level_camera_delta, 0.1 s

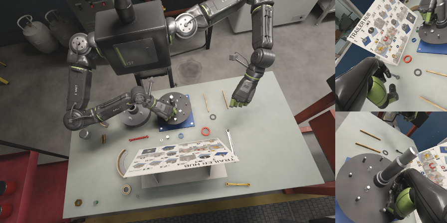R -93 838 353, 2 100 3, 95 -1 -31, 1, tips 17 35 105, 19 59 107, 6 43 70, -10 40 62, -21 39 56. L 230 746 362, 1 100 0, 54 0 84, 8, tips 18 -30 106, 18 -63 108, 7 -43 74, -10 -40 66, -22 -39 60. Base. Camera 1761, -10 91 40, 99 11 0

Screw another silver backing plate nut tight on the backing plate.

R501500500501552499499t502514492i503486493m500500498r500500497l500500498 L500500500500500500499t500500500i500501500m500500500r500500500l501500499 B500500500
